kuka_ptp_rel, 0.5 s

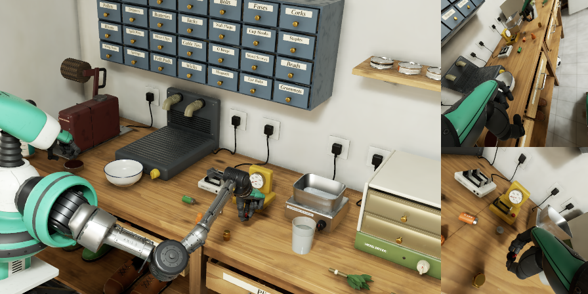R joints 43 57 -7 86 57 -78 1, 578 -469 77, -1 0 -100, 100 0 -1, 18, tips 15 29 124, 24 61 126, 7 63 126, -10 41 61, -22 40 55. L joints 110 84 -84 135 98 -64 7, 400 190 152, 0 0 -100, -71 71 0, 20, tips 17 -22 107, 17 -71 108, 6 -43 74, -10 -40 66, -21 -39 59. Torso joints 212. Camera -702 -1159 1018, 76 48 -43, 54 -84 3

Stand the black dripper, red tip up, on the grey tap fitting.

R: PTP_REL {A1 12.08, A2 -8.69, A3 -8.72, A4 -8.72, A5 -7.02, A6 -0.13, A7 0.27}
R: GRIP(3.3)
L: GRIP(19.4)
